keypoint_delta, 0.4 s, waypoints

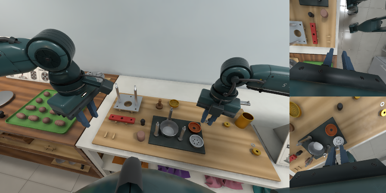R 235 373 270, 1 100 -1, 87 -1 -48, 15. L -167 296 221, 0 100 1, -36 1 -93, 28. Base. Camera 538, 0 68 73, 100 0 0

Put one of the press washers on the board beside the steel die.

R570549484506500501495500500 L500500500500500500500500500 B500500500
